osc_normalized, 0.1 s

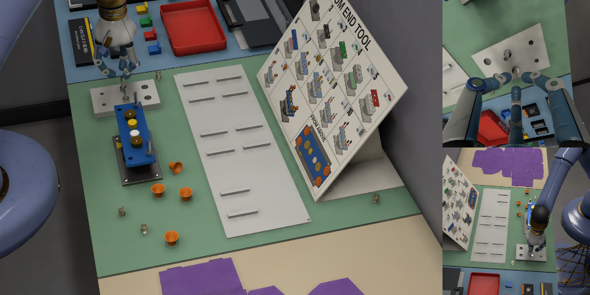R 417 267 75, 0 0 -100, -55 84 0, 20, tips 0 -18 147, 16 9 147, -15 9 147. Base. Camera 231 -1067 1092, 22 69 -69, 95 -30 0

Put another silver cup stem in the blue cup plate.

[0.006, 0.003, -0.044, 0.000, 0.000, 0.000, 0.72, 0.000, 0.000, 0.000, 0.000, 0.000, 0.000, 0.000, 0.000, 0.000, 0.000, 0.000, 0.000]
